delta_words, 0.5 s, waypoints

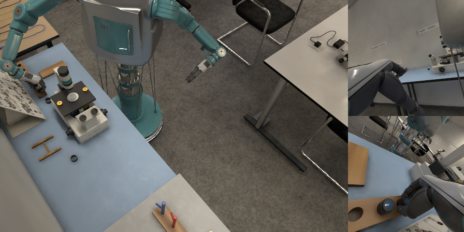R -697 1421 1084, 0 100 -1, 100 0 -6, 23, tips 16 27 124, 21 65 125, 4 66 126. L 166 1320 1127, -68 67 -28, 22 55 80, 96, tips 15 12 123, 21 -106 124, 4 -106 125. Base. Camera 1471, 5 84 54, 100 -6 0

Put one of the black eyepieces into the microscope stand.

R right 4 up 46 near 10 cw 1 close 14t500515496i500492498m500493497 L tipright 1 B500500500
